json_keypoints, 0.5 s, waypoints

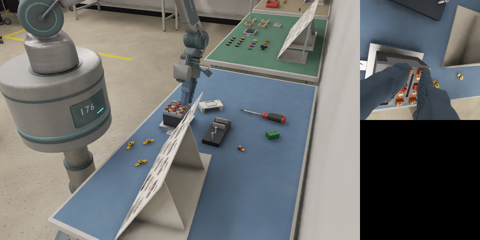R 352 314 123, 6 -44 -90, 12 -89 45, 17. Base. Camera 884 -535 732, -45 69 -57, 84 54 -2
{"arm": {"points": [345.1, 366.6, 230.6, 350.0, 330.0, 114.9, 354.3, 297.2, 131.4]}, "base": [0.0, 0.0, 0.000]}

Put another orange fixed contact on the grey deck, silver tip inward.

{"arm": {"points": [444.7, 360.1, 237.7, 446.2, 324.7, 121.6, 447.0, 291.4, 137.6]}, "base": [0.3, -0.2, 0.000]}
